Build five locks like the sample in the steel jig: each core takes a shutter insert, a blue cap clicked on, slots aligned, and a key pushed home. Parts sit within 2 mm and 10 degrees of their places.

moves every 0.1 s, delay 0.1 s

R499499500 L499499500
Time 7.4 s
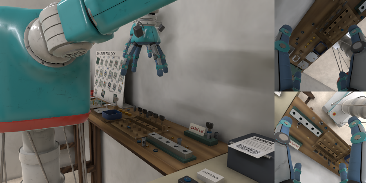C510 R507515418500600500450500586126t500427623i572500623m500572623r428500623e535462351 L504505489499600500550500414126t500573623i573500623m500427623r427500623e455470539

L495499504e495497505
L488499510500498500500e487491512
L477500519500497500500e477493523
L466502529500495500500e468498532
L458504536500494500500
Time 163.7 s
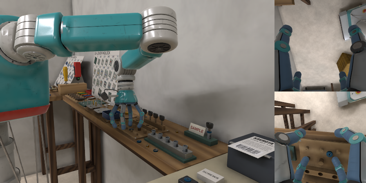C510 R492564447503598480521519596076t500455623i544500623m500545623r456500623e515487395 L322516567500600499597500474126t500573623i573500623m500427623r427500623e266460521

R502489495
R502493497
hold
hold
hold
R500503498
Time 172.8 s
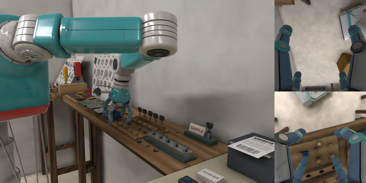C510 R481565465484597515541493591076t500455623i544500623m500545623r455500623e515492393 L322516567500600499597500474126t500573623i573500623m500427623r427500623e266460521

R500503500
R500501500
R499500500
R498499502
R497499503
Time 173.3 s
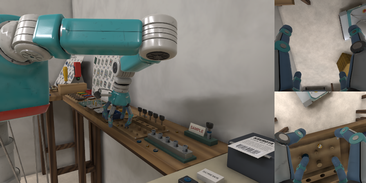C510 R480567465484598515541492591076t500455623i544500623m500545623r455500623e515493394 L322516567500600499597500474126t500573623i573500623m500427623r427500623e266460521

R496499503
R497499503
R498499502
R499499501501500500500
hold
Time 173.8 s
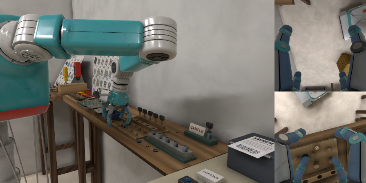C510 R479567467484598515541492591076t500455623i544500623m500545623r455500623e515494396 L322516567500600499597500474126t500573623i573500623m500427623r427500623e266460521

R500496499
R500493499
R500488500e500490500
R499483500
R499482500
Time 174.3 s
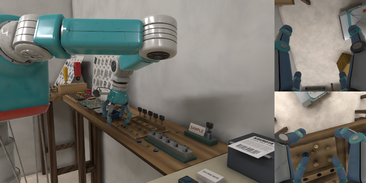C510 R479564467484597516541492591076t500455623i544500623m500545623r455500623e515490395 L322516567500600499597500474126t500573623i573500623m500427623r427500623e266460521

R500485500
R500490500
hold
hold
hold
